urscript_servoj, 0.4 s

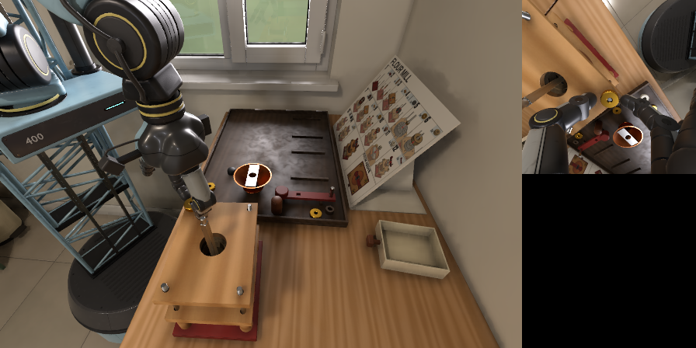R joints 30 29 41 119 -29 42 -138, 611 35 1022, 0 0 -100, -98 22 0, 37, tips 0 -32 176, 30 125 157, 0 29 178, -30 124 158. Torso joints 555. Camera 912 -141 1364, -46 60 -66, 81 59 -3
servoj([0.5286, 0.5031, 0.7206, 2.0835, -0.5012, 0.7256, -2.4038])
rq_move(193)
set_thumb([0.000, -0.032, 0.176])
set_index([0.030, 0.125, 0.157])
set_middle([0.000, 0.029, 0.178])
set_ring([-0.030, 0.124, 0.158])
set_torso([0.555])

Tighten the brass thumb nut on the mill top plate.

servoj([0.3669, 0.4514, 0.5210, 2.0794, -0.3522, 0.6918, -1.7304])
rq_move(194)
set_thumb([0.000, -0.031, 0.176])
set_middle([0.000, 0.028, 0.178])
set_ring([-0.030, 0.125, 0.157])
